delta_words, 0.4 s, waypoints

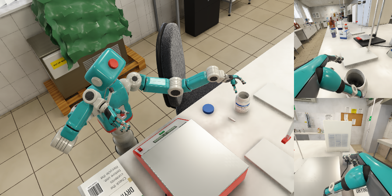R -181 667 534, 80 60 3, 12 -11 -99, 63, tips 10 -8 81, 14 69 82, 3 70 83, -8 70 80, -19 69 68. L 329 851 815, 51 71 -49, -69 0 -73, 63, tips 10 8 81, 16 -69 82, 4 -70 83, -7 -26 44, -14 -25 41. Camera 1001, -12 72 69, 99 16 0

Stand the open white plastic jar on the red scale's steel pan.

R right 0 tipaway 0 L right 15 down 52 near 15t500500500i500500500m499500500r500500500l500499499
